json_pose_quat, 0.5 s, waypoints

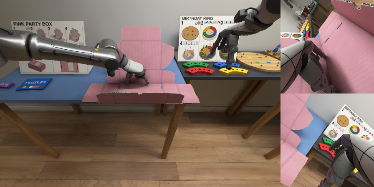R 591 -319 993, 0 0 -100, 100 0 0, 73, tips 9 -10 133, 16 112 134, 7 47 80, -11 43 71. L 665 14 818, 29 -1 -96, -5 100 -3, 66, tips 10 5 134, 16 -107 136, 7 -47 80, -11 -44 71. Base. Head 0 41. Camera 140 -1 1205, 75 0 -66, 0 -100 0
{"right": {"position": [0.591, -0.319, 0.993], "rotation": [0.001, -0.707, -0.708, 0.000], "gripper": 0.073, "thumb": [0.009, -0.010, 0.133], "index": [0.016, 0.112, 0.134], "middle": [0.007, 0.047, 0.080], "ring": [-0.011, 0.043, 0.071]}, "left": {"position": [0.665, 0.014, 0.818], "rotation": [0.144, -0.028, 0.989, -0.010], "gripper": 0.066, "thumb": [0.010, 0.005, 0.134], "index": [0.016, -0.107, 0.136], "middle": [0.007, -0.047, 0.080], "ring": [-0.011, -0.044, 0.071]}, "base": [0.000, 0.000, 0.000], "head": [-0.001, 0.721]}

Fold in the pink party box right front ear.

{"right": {"position": [0.590, -0.319, 0.993], "ring": [-0.010, 0.043, 0.071]}, "left": {"position": [0.607, 0.027, 0.824], "rotation": [0.003, -0.038, 0.999, -0.004], "thumb": [0.010, 0.004, 0.134]}}
